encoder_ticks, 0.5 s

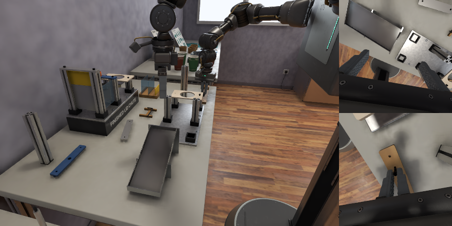R joints 90 43 -123 93 -58 -2 -123, 513 -364 857, 0 0 -100, 99 -11 0, 9. L joints 112 15 -118 84 -70 23 -4, 586 164 1067, 0 0 -100, 30 -95 0, 110. Torso joints 799. Base. Camera 385 748 1301, 26 -84 -47, -95 -30 1
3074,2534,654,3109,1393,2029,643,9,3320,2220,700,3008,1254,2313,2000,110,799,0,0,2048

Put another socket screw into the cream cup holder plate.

3153,2434,696,3098,1310,2102,645,0,3321,2220,701,3009,1254,2313,2000,110,799,0,0,2048
